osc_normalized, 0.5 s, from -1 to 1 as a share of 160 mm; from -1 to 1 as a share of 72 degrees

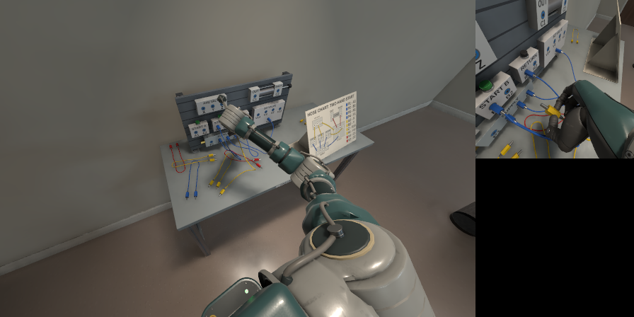R 629 -361 958, 47 14 -87, 2 -99 -15, 2, tips 19 35 105, 18 58 108, 6 45 62, -10 43 56, -22 42 50. Base. Head -33 48. Camera 120 -48 1451, 56 -36 -74, -55 -84 0

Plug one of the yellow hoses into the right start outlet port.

[0.440, -0.085, -0.205, 0.023, 0.004, -0.107, 0.99, 0.000, 0.000, 0.000, 0.000, 0.000, 0.000, 0.000, 0.000, 0.000, 0.000, 0.000, 0.000, 0.000, 0.000, 0.000, 0.000, 0.000, 0.000, 0.000, 0.000]
